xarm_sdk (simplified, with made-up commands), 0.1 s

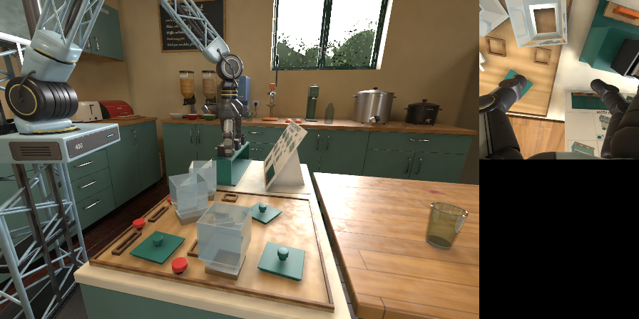R 671 37 210, 1 3 -100, 11 99 3, 108, tips 0 -67 176, 30 125 157, 0 65 178, -30 125 157. Base. Camera 651 -780 394, 7 96 -28, 100 -7 1
arm.set_servo_cartesian([671.0, 37.3, 209.8, 178.4, 0.5, 173.4])
arm.set_gripper_position(603)
arm.move_thumb(0.0, -66.6, 176.2)
arm.move_index(30.3, 124.7, 156.8)
arm.move_middle(0.0, 64.9, 178.3)
arm.move_ring(-30.3, 124.9, 156.6)
base.move(0.0, 0.0, 0.0)

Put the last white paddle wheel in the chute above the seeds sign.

arm.set_servo_cartesian([669.5, -0.7, 203.6, 178.9, 0.6, 163.9])
arm.set_gripper_position(607)
arm.move_thumb(0.0, -66.1, 176.2)
arm.move_index(30.3, 124.4, 157.6)
arm.move_middle(0.0, 65.2, 178.3)
arm.move_ring(-30.3, 125.4, 156.0)
